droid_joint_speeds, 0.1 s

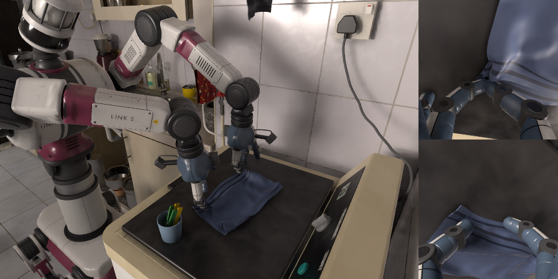R joints 125 0 57 64 -47 -64 -74, 640 61 23, 3 21 -98, -56 82 15, 37, tips 0 -28 145, 23 101 131, 0 27 147, -23 98 133. L joints 144 -5 -5 78 9 -55 94, 650 226 17, 0 0 -100, 15 -99 0, 0, tips 0 4 144, 23 -88 140, 0 -6 146, -23 -77 145. Torso joints 157. Camera 988 -352 459, -55 70 -46, 80 60 -3

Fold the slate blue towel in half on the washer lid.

[0.00, 0.00, 0.00, 0.00, 0.00, 0.00, 0.00, 0.69, 0.000, -0.009, 0.009, 0.000, 0.000, 0.000, 0.000, 0.000, 0.000, 0.000, -0.009, 0.008, 0.00, 0.00, 0.00, 0.00, 0.00, 0.00, 0.00, 1.00, 0.000, 0.000, 0.000, 0.000, 0.019, 0.013, 0.000, 0.000, 0.000, 0.000, 0.000, 0.000, 0.000]
